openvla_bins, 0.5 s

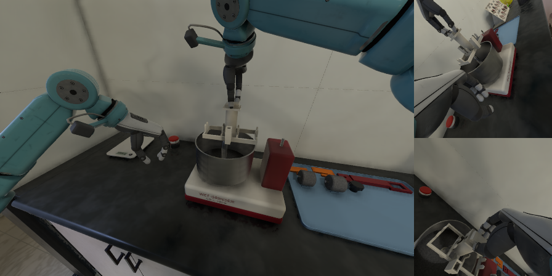R 73 -105 400, 3 87 48, 31 -47 83, 20, tips 15 30 124, 22 64 125, 4 65 125. L -152 56 395, -1 87 49, -84 26 -47, 21, tips 15 -29 124, 21 -65 125, 5 -65 125. Base. Head 0 29. Camera 452, 0 -87 -49

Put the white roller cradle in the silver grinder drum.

120 130 133 129 121 130 13 128 128 128 128 128 128 128 128 128 128 128 128 128 128 128 57 128 128 128 128 128 128 128 128 128 128 128 128 128 128
